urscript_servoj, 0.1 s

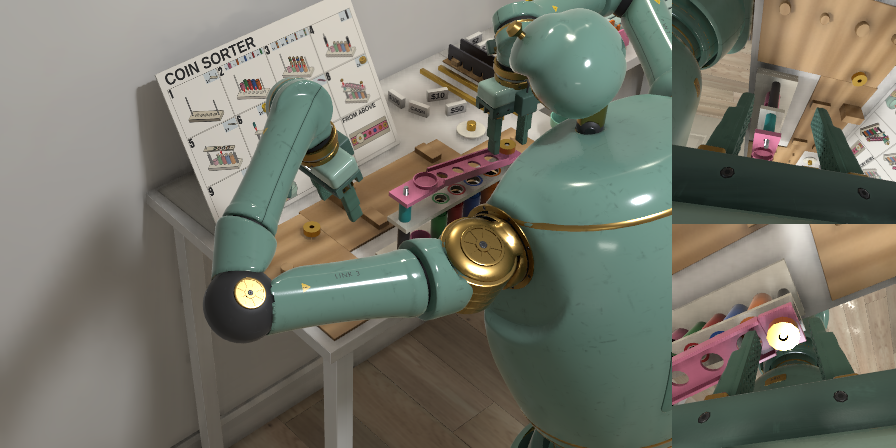R joints 120 36 -81 131 -109 117 68, 371 -112 151, -1 1 -100, -17 -99 0, 46. L joints 128 76 -80 130 162 -113 9, 373 250 210, 0 -34 -94, 100 0 0, 55. Torso joints 184. Base. Camera -605 1068 1241, 59 -49 -64, -64 -77 0
servoj([2.0860, 0.6233, -1.4117, 2.2811, -1.9003, 2.0376, 1.1793]) # right
rq_move(148) # right
servoj([2.2363, 1.3229, -1.3995, 2.2772, 2.8262, -1.9648, 0.1484]) # left
rq_move(128) # left
set_torso([0.184])
set_base([0.000, 0.000, 0.0000])

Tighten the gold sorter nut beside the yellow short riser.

servoj([2.0857, 0.6200, -1.4107, 2.2797, -1.8999, 2.0383, 1.1812]) # right
